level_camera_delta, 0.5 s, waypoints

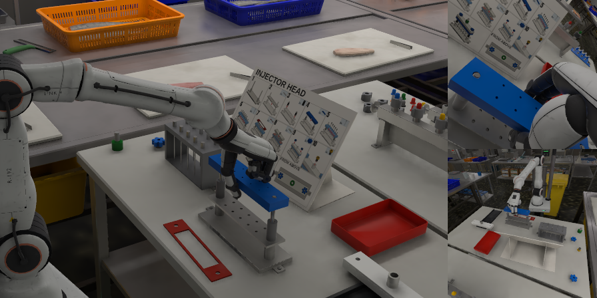R 83 818 1358, 2 100 -2, 84 -1 55, 20, tips 22 44 174, 33 89 176, 8 82 174, -14 61 79, -31 60 72. Base. Camera 1811, 2 46 89, 100 -4 0

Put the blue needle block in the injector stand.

R500503499500500502484t499521495i498486497m500497499r499500500l501499500 B500500500
